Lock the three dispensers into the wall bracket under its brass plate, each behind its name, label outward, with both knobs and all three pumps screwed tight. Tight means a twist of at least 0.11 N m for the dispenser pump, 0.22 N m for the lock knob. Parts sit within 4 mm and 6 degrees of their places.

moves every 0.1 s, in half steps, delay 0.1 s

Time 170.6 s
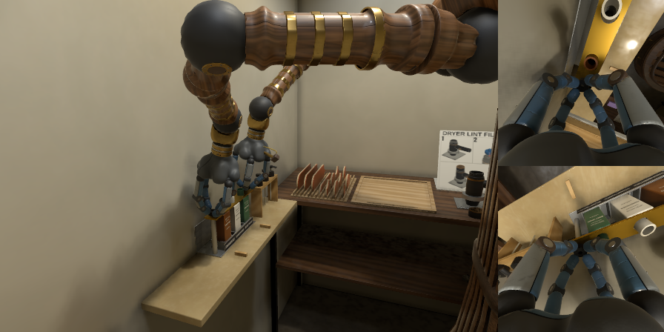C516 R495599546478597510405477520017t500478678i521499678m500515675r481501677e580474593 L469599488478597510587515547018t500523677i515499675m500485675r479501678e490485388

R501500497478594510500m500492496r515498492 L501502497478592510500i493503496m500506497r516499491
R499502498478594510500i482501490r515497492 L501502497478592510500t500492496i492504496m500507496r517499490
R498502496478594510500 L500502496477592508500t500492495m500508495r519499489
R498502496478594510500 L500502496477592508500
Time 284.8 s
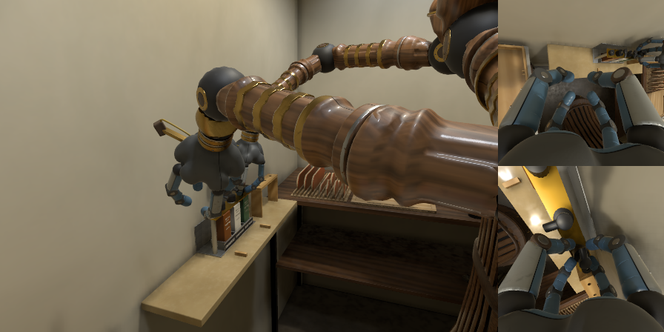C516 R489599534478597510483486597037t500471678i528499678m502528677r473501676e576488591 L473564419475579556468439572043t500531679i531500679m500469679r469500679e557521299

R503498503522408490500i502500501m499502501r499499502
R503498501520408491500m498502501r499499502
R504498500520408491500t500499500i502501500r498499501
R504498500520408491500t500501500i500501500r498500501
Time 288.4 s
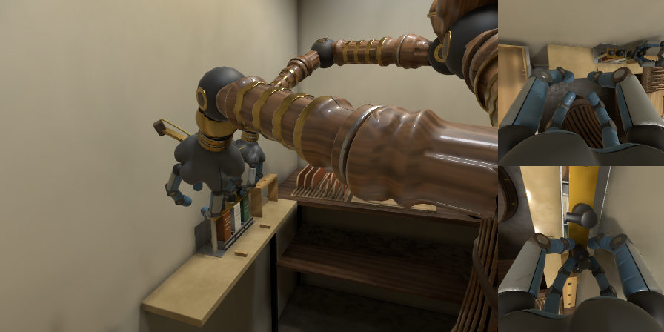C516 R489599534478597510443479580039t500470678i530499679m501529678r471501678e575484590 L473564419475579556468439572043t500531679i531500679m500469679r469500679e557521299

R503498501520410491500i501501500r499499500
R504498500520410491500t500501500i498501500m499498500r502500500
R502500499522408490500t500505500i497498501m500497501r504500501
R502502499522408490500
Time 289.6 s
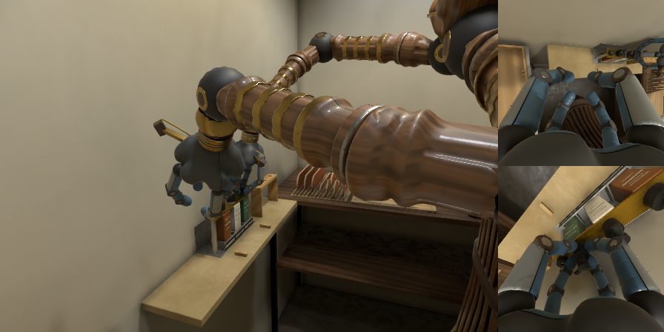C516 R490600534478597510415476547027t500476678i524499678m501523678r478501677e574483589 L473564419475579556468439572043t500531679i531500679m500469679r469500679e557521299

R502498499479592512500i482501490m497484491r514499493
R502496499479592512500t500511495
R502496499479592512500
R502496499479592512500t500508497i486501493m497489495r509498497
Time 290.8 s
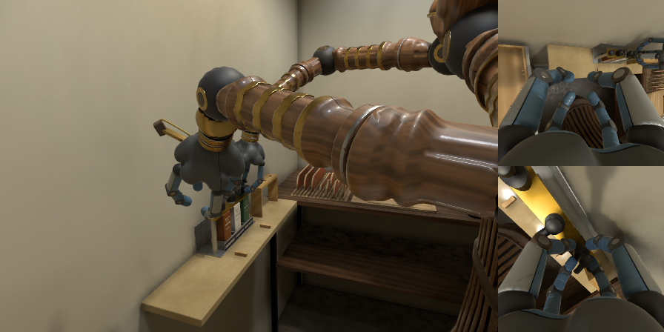C516 R489599534478597510505491599035t500472678i528499679m502527678r475501677e576490592 L473564419475579556468439572043t500531679i531500679m500469679r469500679e557521299

R503498501520408491500
R503498503520408491500
R503496503520408491500r501500500
R503498501522408490500
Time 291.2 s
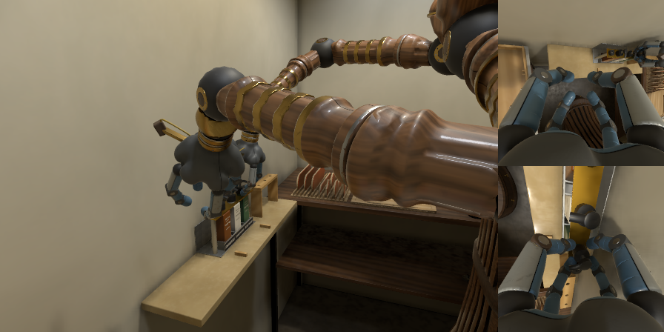C516 R489599534478597510439479576036t500472678i529499679m502528678r473500677e575483590 L473564419475579556468439572043t500531679i531500679m500469679r469500679e557521299

R504498498522408490500t500499500i502501500m499501500r499500500
R503498501520408491500t500502501i496501500m498498501r500500502
R502500499520408491500m498498501r501500502
R503502501520416491500t500503501
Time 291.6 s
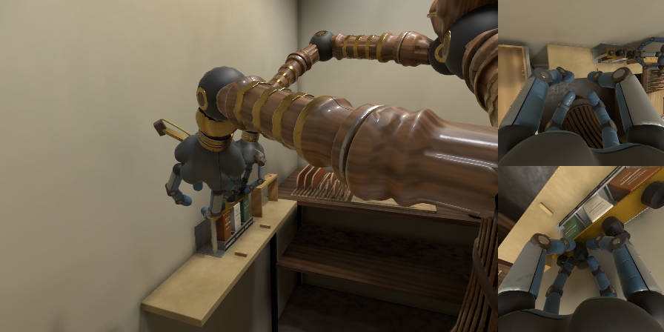C516 R489599534478597510404476514035t500473678i528500679m501527678r473500678e573478587 L473564419475579556468439572043t500531679i531500679m500469679r469500679e557521299

R503500501513446494500t500504500i496500500m499496500r504500500
R503500501504486498500t500505498i493500497m500493497r507500497
R503500501493534503500t500509495i487500493m500487493r514500493
R503500501484574507500t500510494i485500492m500485492r516500491
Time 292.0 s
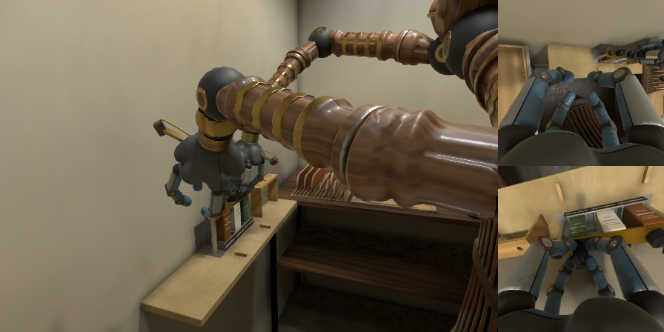C516 R489600534478597510404480482029t500475679i524500679m500524679r475500679e572477586 L473564419475579556468439572043t500531679i531500679m500469679r469500679e557521299

R503498501478590510500t500508496i488501494m499488494r513499494e508532514
R503496501478592510500t500509495i487501493m499486493r513499493
R503498501478592510500t500511494i484501491m499484491r515499492
R502498499479592512500
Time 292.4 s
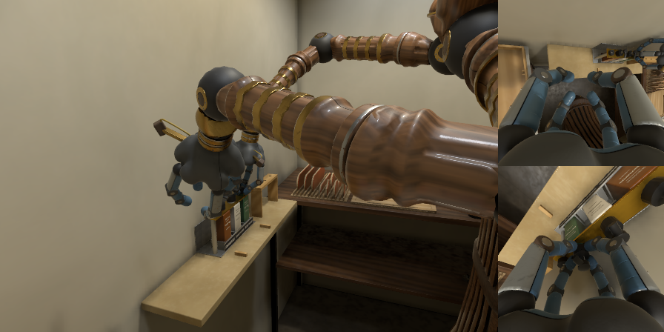C516 R490600534479597510418477552027t500476678i523499678m501523678r478501677e574483589 L473564419475579556468439572043t500531679i531500679m500469679r469500679e557521299

R502496499479592512500i483501490m498484491r514499493
R502496499479592512500m497484492r513498494
R502496499479592512500i482502490
R500496500479592512500
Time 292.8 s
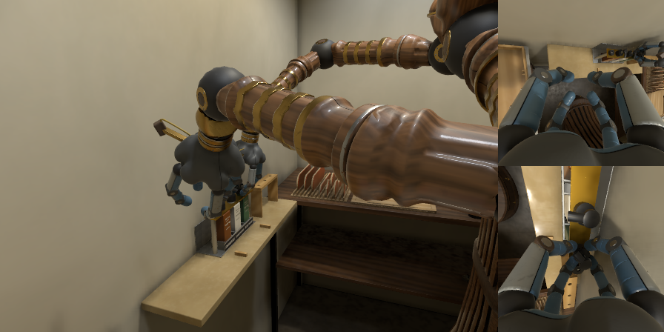C516 R490600534479597510474484595026t500477678i523499678m502523677r479501676e576489591 L473564419475579556468439572043t500531679i531500679m500469679r469500679e557521299

R500496500479594512500
R500496500482584513500t500507496i487502493m497490495r508498497
R500496500489550509500t500502499i497500498m499498499r502500499
R500496500494518505500t500499500i501500500m500501500r500501500
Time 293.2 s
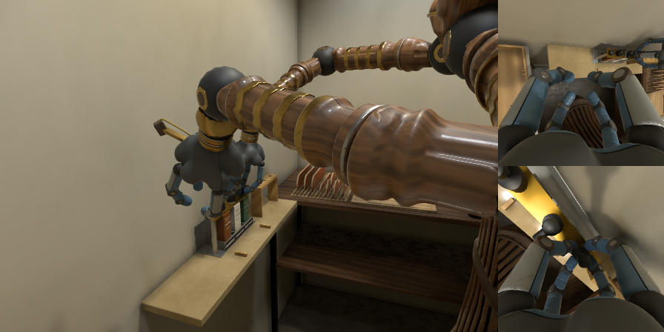C516 R490600534479597510538498593026t500476678i524499679m502522677r478501676e577495592 L473564419475579556468439572043t500531679i531500679m500469679r469500679e557521299

Rt500499500i501500500m500502500r499500500
R503498501t500498500i502500500m500502500r499500500
R503498501501498502500t500497500m500502500r498499500
Rt500497500i503500500m500503500r498499500
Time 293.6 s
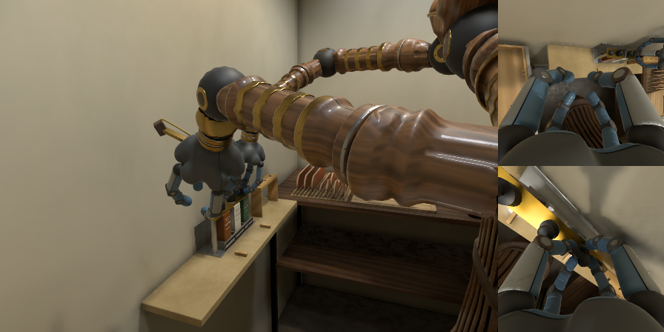C516 R489599534478597509541500591031t500475678i526499679m502525678r476502677e578495593 L473564419475579556468439572043t500531679i531500679m500469679r469500679e557521299

Rm500502500r498499500
R503500503504488498500
R503498503511452495500
R503496501516422493500
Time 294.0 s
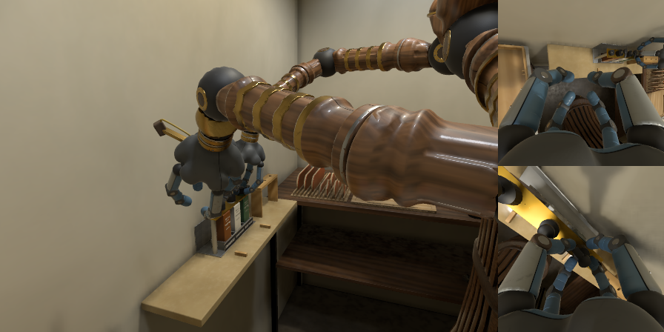C516 R489600534478597510533498594036t500472678i529499679m502527678r474501677e577493592 L473564419475579556468439572043t500531679i531500679m500469679r469500679e557521299

R502496499520410491500
R503498501521408493500
R504498500520408491500
R505498502522408490500e491482491
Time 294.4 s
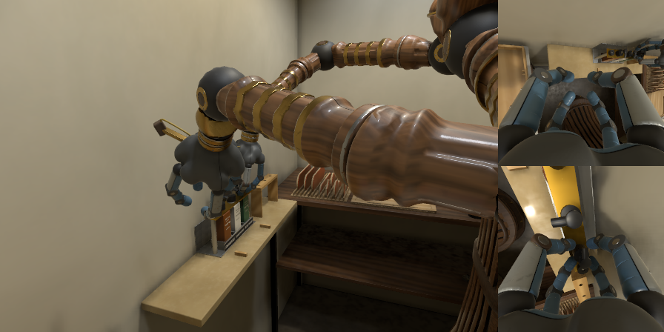C516 R489599534478597510465483592036t500472678i529499679m502527678r473501677e575486590 L473564419475579556468439572043t500531679i531500679m500469679r469500679e557521299

R503498501520408491500
R503500501520408491500
R502498499520408491500t500498501i499501499m498502501r496499502
R502498499522410490500t500503501i494500500m498498501r500499502
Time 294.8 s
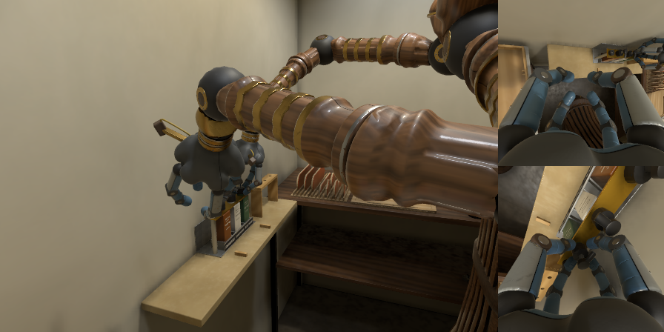C516 R489599534478597510413476544035t500472678i528500679m502527678r473501677e574481589 L473564419475579556468439572043t500531679i531500679m500469679r469500679e557521299

R503500501522410490500t500503501
R503500501518422492500t500504500m500496500r503500500
R503500501509456496500t500504500m500496500r504500500
R503500501500500500500t500502499i497500498m500498499r502500499
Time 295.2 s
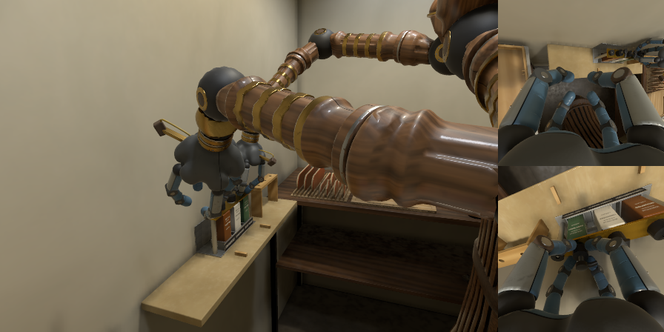C516 R489600534478597510404480482031t500474679i523500679m500525679r473500679e572477587 L473564419475579556468439572043t500531679i531500679m500469679r469500679e557521299

R503500501489548505500t500507497i490500495m500492496r509500496
R503500501482580508500t500511494i483500491m500485492r516500492
R503500501478592510500t500512494i482500490m499483491r517500491
R503498501478592510500t500511494
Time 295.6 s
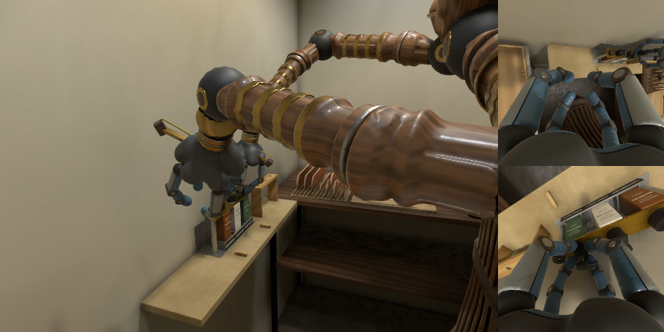C516 R489600534478597510406476524028t500477678i521500678m501524678r476500678e573481588 L473564419475579556468439572043t500531679i531500679m500469679r469500679e557521299

R503498501478592510500m498483491
R503498501479592512500i482501490r514499493
R502498499479592512500t500511494
R502498499478592510500
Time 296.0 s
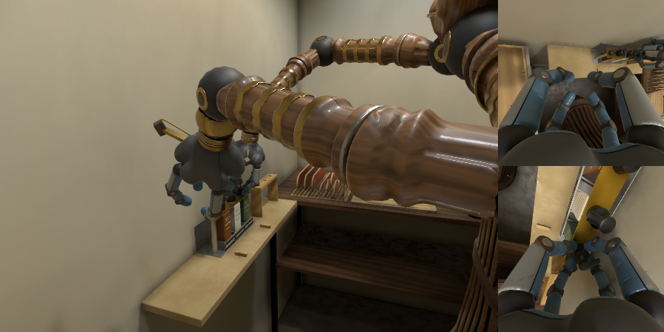C516 R490600534478597510447479582027t500477678i522499679m502523678r477501676e575487590 L473564419475579556468439572043t500531679i531500679m500469679r469500679e557521299

R502498499479592512500t500510494i482501490m496485492r511499495
R502498499479592512500t500504498i492501496m498493497r505499498
R502498499477594512500t500499500i500500499m500501501r500500501
R500496500483574510500i500500499r499500501
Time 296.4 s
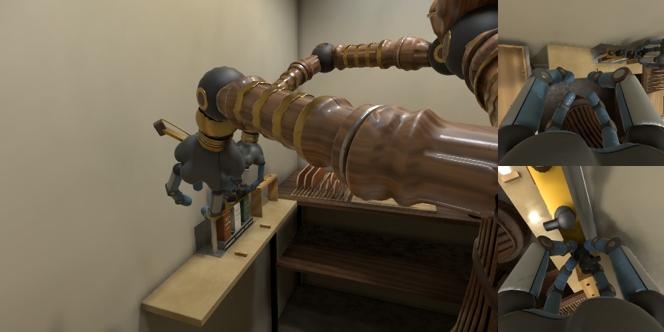C516 R490600534479597510515493599027t500476678i524499680m503523677r478501675e577493592 L473564419475579556468439572043t500531679i531500679m500469679r469500679e557521299

R501496502492538506500t500499500i501500499m499502500r498500501
R503498501503490501500t500498500m499502500r498499500
R503498501512442497500t500496500i503500500m499504500r496499500
R503498501519412494500i503500500m500504500
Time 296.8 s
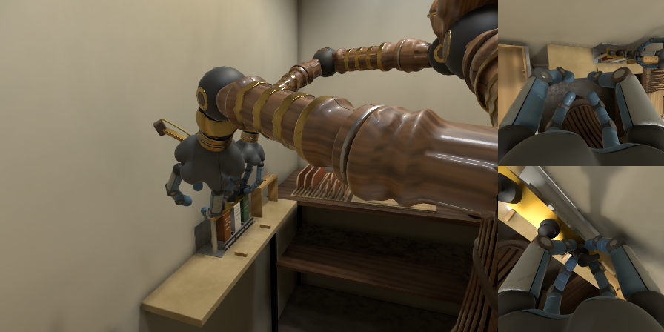C516 R489600534478597510528496596032t500474678i525499679m502526678r475501677e577492592 L473564419475579556468439572043t500531679i531500679m500469679r469500679e557521299

R503498501520406491500e489478490
R503498501522408490500m500501500
R504498500520408491500t500499500i503500500m499501500
R504498500520408491500r499499501
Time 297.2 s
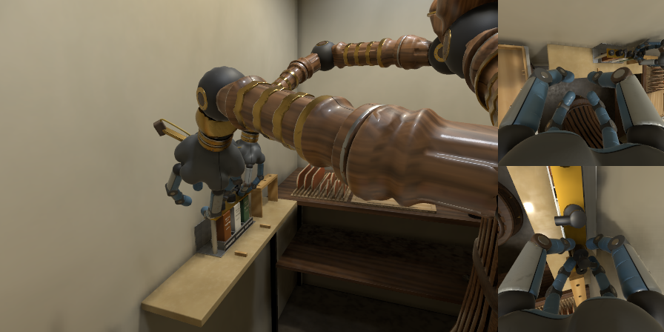C516 R489600534478597510459481589038t500471678i528499679m502529678r472501677e575486590 L473564419475579556468439572043t500531679i531500679m500469679r469500679e557521299

R503496501520408491500t500499501m498502501r498499502
R503498501522408490500i501501500
R503498501522408490500t500502500i496501500m499499501r500500501
R502502499520408491500t500506500i496498501m501496501r503501501
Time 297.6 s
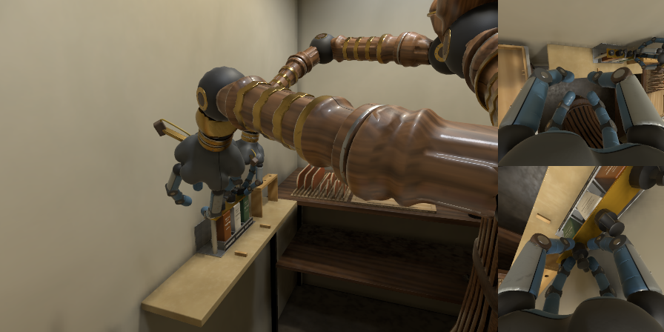C516 R489599534478597510414476546039t500470679i528502678m499529678r471499678e574481589 L473564419475579556468439572043t500531679i531500679m500469679r469500679e557521299

R500502500520410491500i495499500m500495500
R503500501515436493500t500505500i495499500m500494500r505500500
R503498503507472497500t500502499i498500499m500498499r501500499
R503500501496520502500t500507497i492500496m500492496r508500496
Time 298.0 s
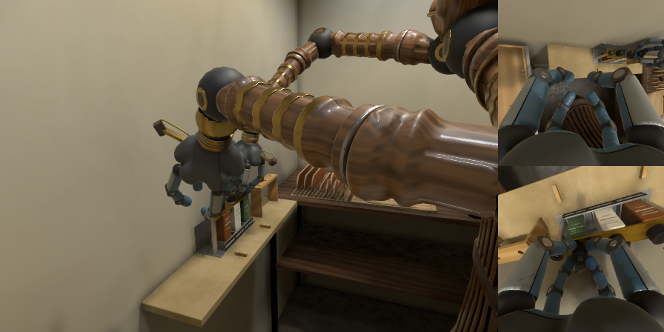C516 R489600534478597510404480482031t500475680i524500679m500525679r473500679e572477586 L473564419475579556468439572043t500531679i531500679m500469679r469500679e557521299

R503500501485564507500t500511494i486500492m500486492r515500492
R503498501480586509500t500513493i484500491m499483491r517499491
R503498501478592510500i484500491m499482490r517499491
R503498501478592510500i483501491m498482491r516498492
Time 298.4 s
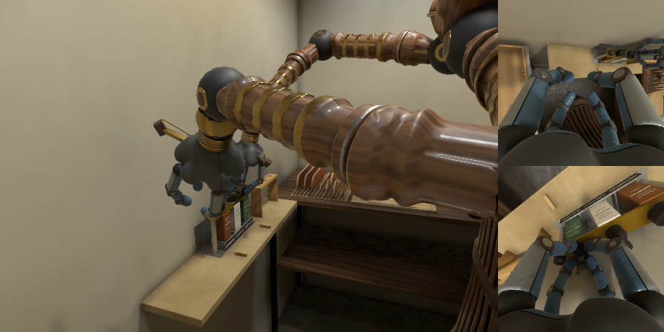C516 R489600534478597510405477522028t500476678i522500678m501524678r475501678e573480587 L473564419475579556468439572043t500531679i531500679m500469679r469500679e557521299

R503496501479592512500r515497493
R503498501479592512500m496483491
R502498499478592510500e509536511
R502498499478592510500
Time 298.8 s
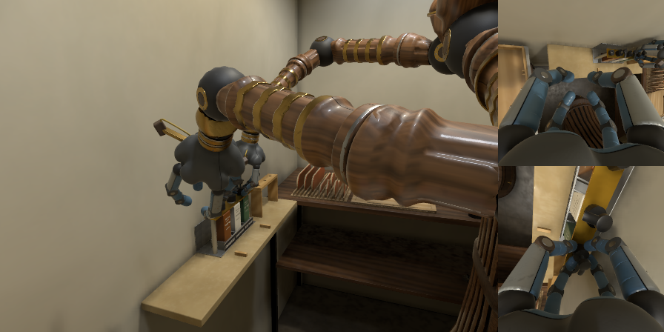C516 R490600534479597510453481586027t500476678i522499679m502523678r477502676e575487590 L473564419475579556468439572043t500531679i531500679m500469679r469500679e557521299

R502498499479592512500i482502490r513496495
R501498502479594512500
R502498499479590512500t500510495i485502492m496487494r510497496
R502496499486560508500t500504498i494501497m499495498r504499499
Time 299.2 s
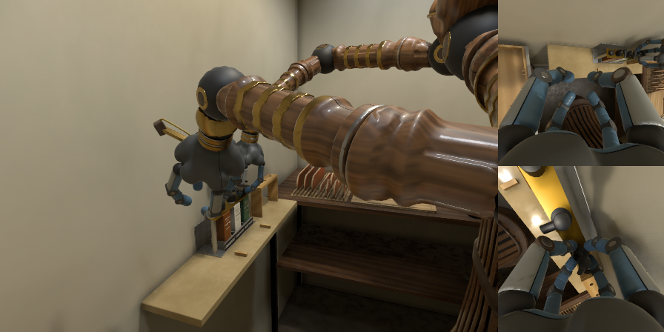C516 R490600534479597510522495597026t500476679i523499679m502522677r477501676e577494592 L473564419475579556468439572043t500531679i531500679m500469679r469500679e557521299

R502496499494526507500t500499500i500499500m501501500r500501500
Ri501499500m501501500r499501500
Rt500498500i502499500m500502500r498500500
Rt500498500i502500500m500502500r498500500
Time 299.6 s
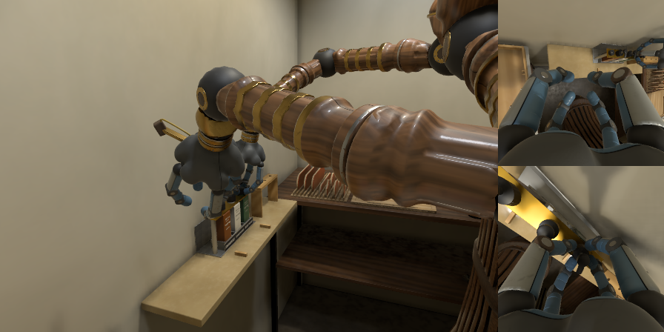C516 R489600534478597510541500591030t500475679i525500680m502525678r475502677e578495593 L473564419475579556468439572043t500531679i531500679m500469679r469500679e557521299

Rt500496500i504500500m500504500r496500500
Ri503500499m500504499
R503498503502496499500m500502500
R503498503507464497500r501500500
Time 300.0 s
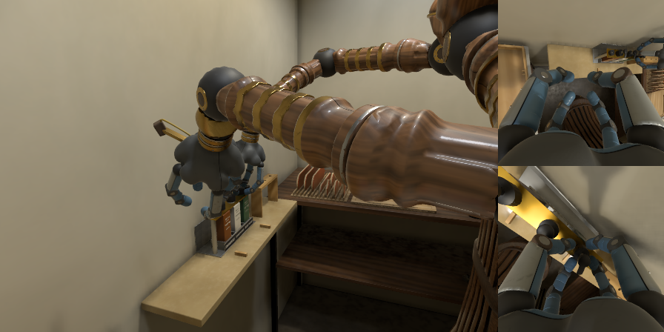C516 R489600534478597510540500592038t500471679i528499679m502528678r472502677e578495593 L473564419475579556468439572043t500531679i531500679m500469679r469500679e557521299

R503498501516428493500r503500500
R502498499520410491500t500499500i502500500e489480490
R502498499520408491500i503500500m499501500r499499501
R503498501520408491500t500505500i496501500m498497501r499498502
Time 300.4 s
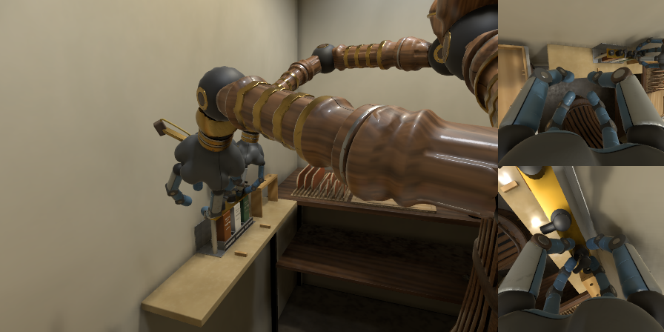C516 R489600534478597510496489599038t500470679i529499678m502529678r473502677e577491592 L473564419475579556468439572043t500531679i531500679m500469679r469500679e557521299

R503498501522408490500t500505500i496501501r501498502
R503500503520416491500t500505500m498496500
R503500501511448495500t500504500i495500500m499495500r504500500
R503500501502490499500t500502499i496500498m500496498r503500498
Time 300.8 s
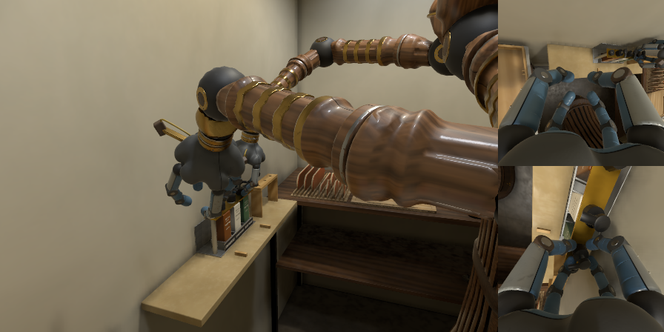C516 R489600534478597510430477568031t500475679i526500679m500526679r474500679e575484590 L473564419475579556468439572043t500531679i531500679m500469679r469500679e557521299

R504500500491540504500t500507497i489500495m501489495r510500495
R503500501482576508500t500511493i485500491m501483490r516500491
R503498501478592510500t500512493i484500491m499483490
R503498501478594510500i484501491m498483491r515498492
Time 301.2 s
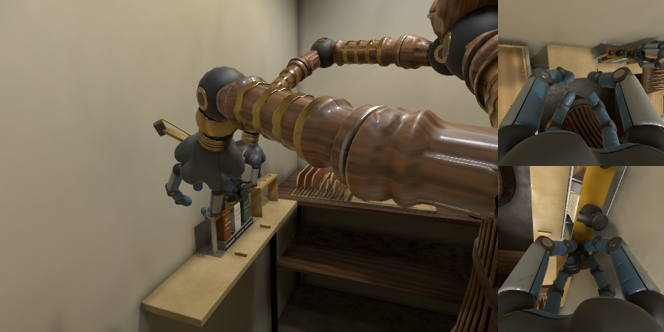C516 R489600534478597510460482590027t500476678i523499678m502523678r476501677e576488591 L473564419475579556468439572043t500531679i531500679m500469679r469500679e557521299

R502498499478592510500i484503491m496484492
R502498499478592510500t500509495i487506493m494488494r512494495
R502496499483580510500t500508496i488508494m492489495r511491496
R502498499490546507500t500509496i487510493m489487494r513487494
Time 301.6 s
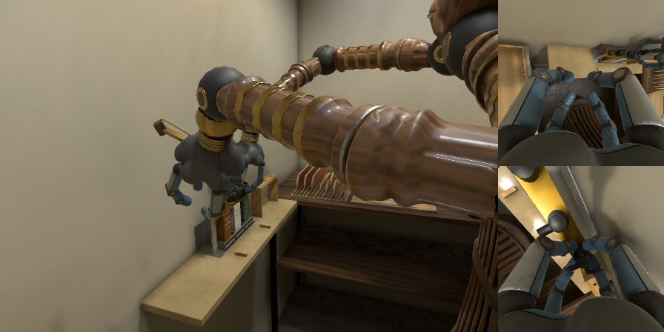C516 R489600534479597509520495598025t500478677i522495677m506522677r476507677e577493592 L473564419475579556468439572043t500531679i531500679m500469679r469500679e557521299

R503498501497516503500t500510495i485511492m488485492r516485492
Ri486509492m487485492r516484491
R502500499500502500500t500511494m487486492r516483491
Ri487510492m487486492
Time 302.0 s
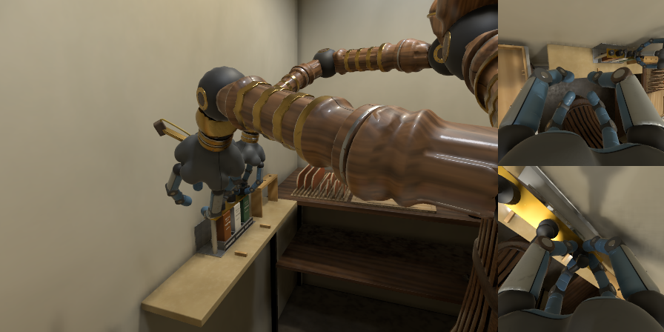C516 R489600534478597510540499592025t500477678i521497677m506522677r476507677e578495593 L473564419475579556468439572043t500531679i531500679m500469679r469500679e557521299

hold
R503498501500500500500i488511493m486486492
hold
hold
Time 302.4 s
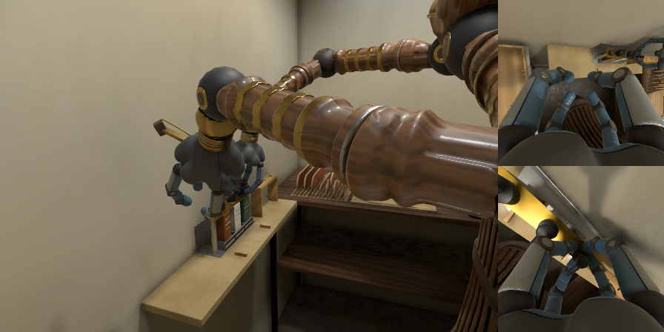C516 R489600534479597510539499592025t500477678i520499677m501522677r475506677e577495592 L473564419475579556468439572043t500531679i531500679m500469679r469500679e557521299

hold
R503498501500500500500
hold
hold
hold
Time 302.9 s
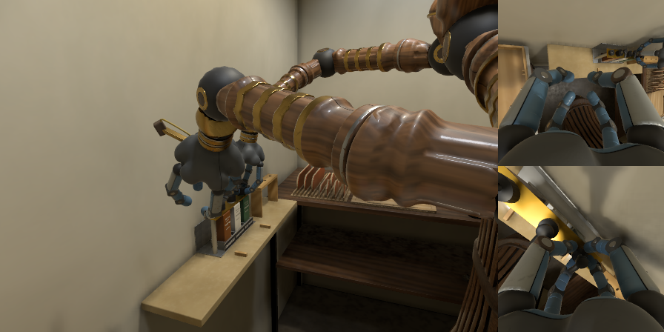C516 R489600534480597510538498592025t500476678i520505676m500521677r475505677e577495592 L473564419475579556468439572043t500531679i531500679m500469679r469500679e557521299

Rt500513494i490501495m491488493
R504498498500502504500t500508496i494500497m496492496r511496495
R504498498501504508500t500501499i499500499m499499499r502499499
R505496498500506511500t500499500i501500500m500501500r499500500
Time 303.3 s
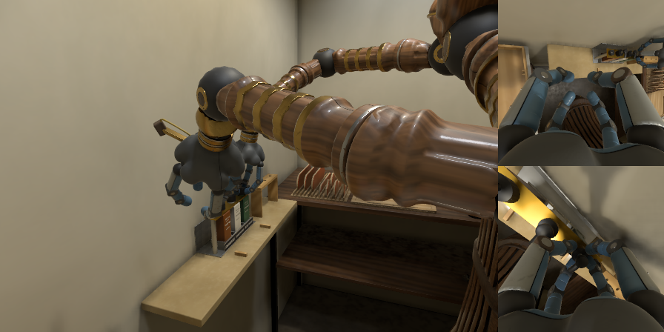C516 R489600534478597510539499592026t500476678i520505677m499522677r475506677e578495593 L473564419475579556468439572043t500531679i531500679m500469679r469500679e557521299

R505492498501504508500t500498500i501500500m500501500r498498500
R505480498502502505500t500498500i501500499m499501499r498498500
R507460497502500504500t500498500i502500499m499502499r497499500
R516446502499502503500t500497500i503500500m499502499r497500500
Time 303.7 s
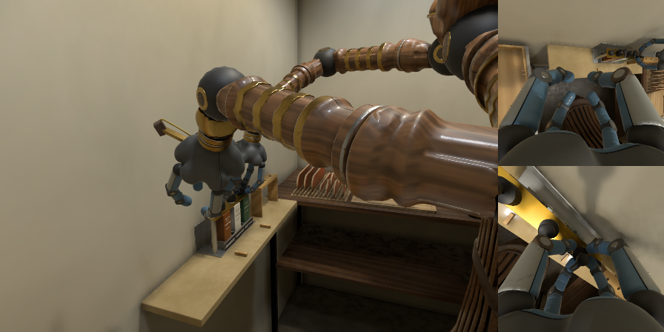C516 R490597534474596512541500591031t500474678i522506676m500524677r472505678e579492594 L473564419475579556468439572043t500531679i531500679m500469679r469500679e557521299

R527446516495506504500t500497500i506498501m500504500r498498500
R542450534490512507500m500503501r501498499
R563462557483520510500i504498501m501503501r501498500
R577466573478526514500t500499500i503498501m501503501r500498500
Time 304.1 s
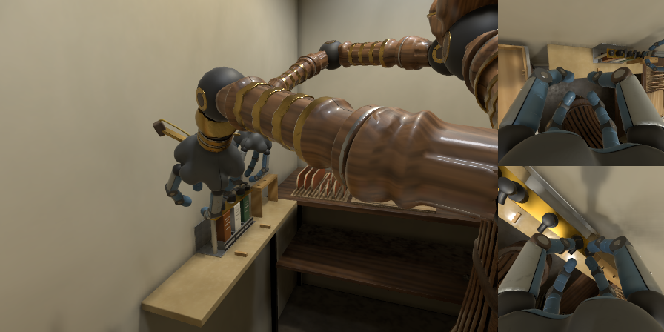C516 R496586538470595509547506588038t500470678i527504677m499528677r470503678e593487604 L473564419475579556468438572043t500531679i531500679m500469679r469500679e557521299

R582468579476528515500i503497501m501503501r499498501
R581470578476528515500t500499501r499498501
R580470576475526513500i502498501
R580470576473526512500
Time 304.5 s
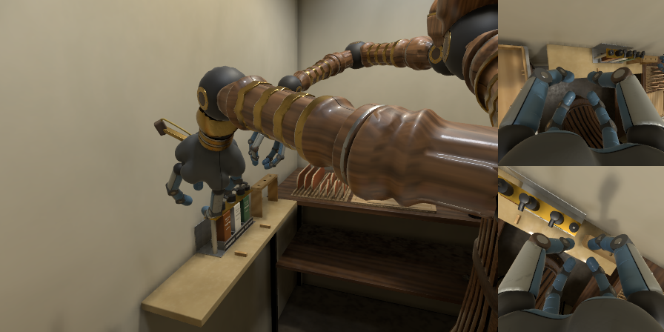C516 R513579555460592500562527574041t500469679i530501678m500530678r469501679e627490617 L473564419475579556468438572043t500531679i531500679m500469679r469500679e557522299

R581470578473526512500r500499500
R581470578473526512500
R581470578472526510500
R580472576471524509500
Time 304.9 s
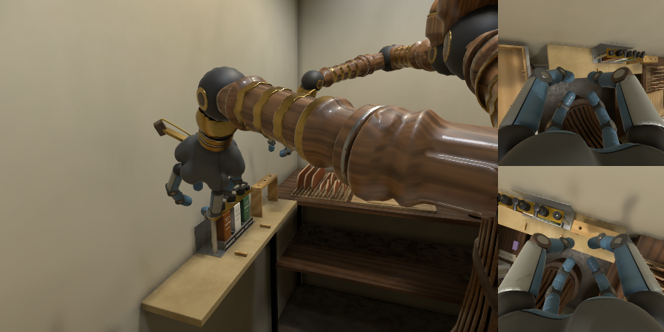C516 R530572571450586490571547552042t500469679i531500679m500531678r469500679e664494619 L473564419475579556468438572043t500531679i531500679m500469679r469500679e557522299

R577472573471524509500
R567474566475520507500
R553480551480514505500
R534486533486510504500
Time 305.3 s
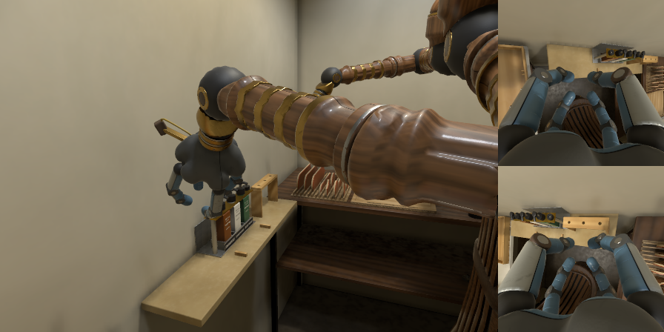C516 R546566587443580483575559530042t500469679i531500679m500531678r469500679e690498613 L474564419475579556468439572043t500531679i531500679m500469679r469500679e557522299

R515494513
hold
hold
hold
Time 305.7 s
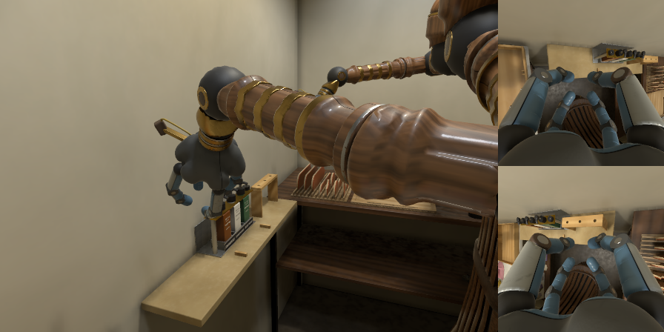C516 R549565589441579481575562525042t500469679i531500679m500531678r469500679e693499612 L473564419475579556468439572043t500531679i531500679m500469679r469500679e556521299

hold
hold
hold
R501498497
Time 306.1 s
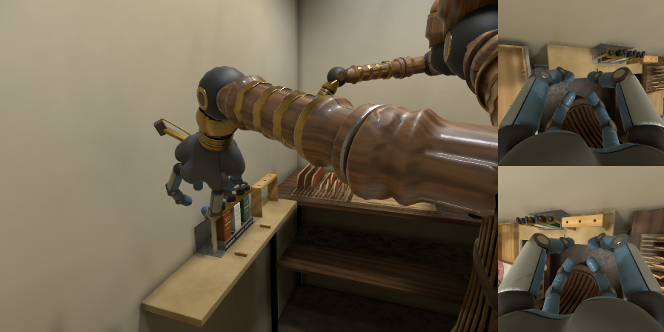C516 R549565589441579481575562525042t500469679i531500679m500531678r469500679e693499612 L473564419475579556468439572043t500531679i531500679m500469679r469500679e556521299

hold
hold
hold
hold
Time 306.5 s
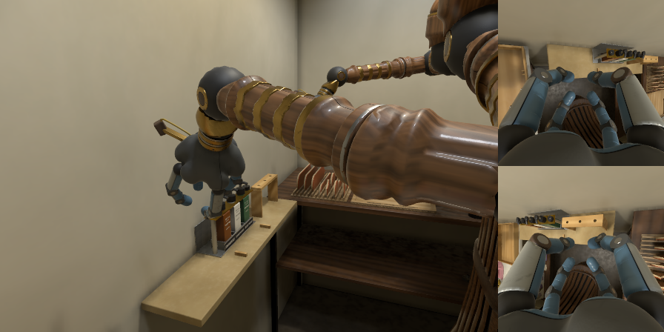C516 R548565589442579481575561525042t500469679i531500679m500531678r469500679e693498612 L473564419475579556468439572043t500531679i531500679m500469679r469500679e556521299

hold
hold
hold
hold
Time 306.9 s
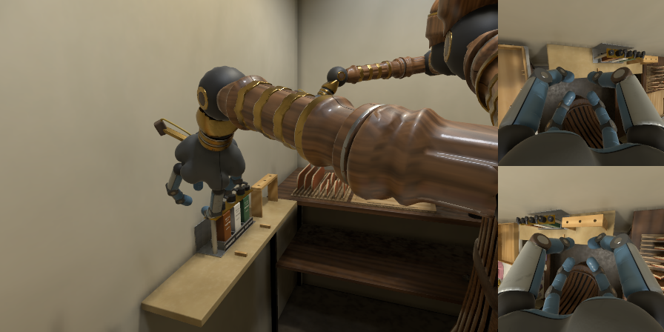C516 R549565589442579481575561525042t500469679i531500679m500531678r469500679e693498612 L473564419475579556468439572043t500531679i531500679m500469679r469500679e556521299

hold
hold
hold
hold
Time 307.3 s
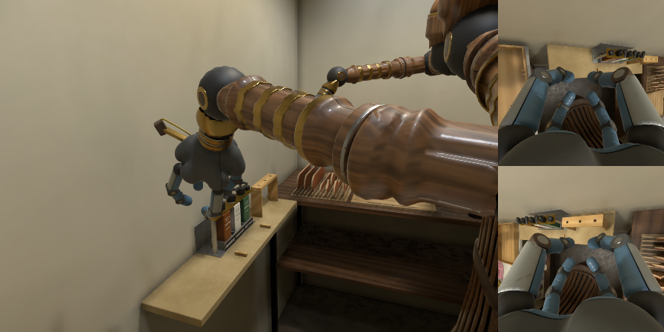C516 R549565589442579481575561525042t500469679i531500679m500531678r469500679e693498612 L473564419475579556468439572043t500531679i531500679m500469679r469500679e556521299

done
